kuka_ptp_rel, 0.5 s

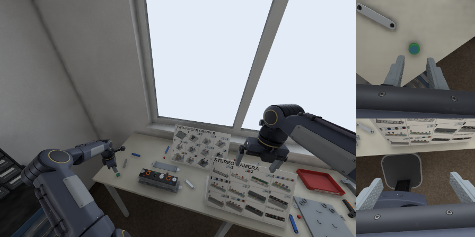R joints -13 8 5 91 -20 88 20, 400 -196 429, 0 0 -100, 0 -100 0, 110. L joints 60 48 30 74 -45 57 -64, 438 560 90, 0 -1 -100, -73 -69 1, 35. Torso joints 596. Base. Camera 59 23 830, 81 20 -55, 24 -97 0

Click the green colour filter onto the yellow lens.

L: PTP_REL {A1 0.18, A2 0.58, A3 -0.17, A4 -0.63, A5 -0.02, A6 -0.14, A7 -0.49}
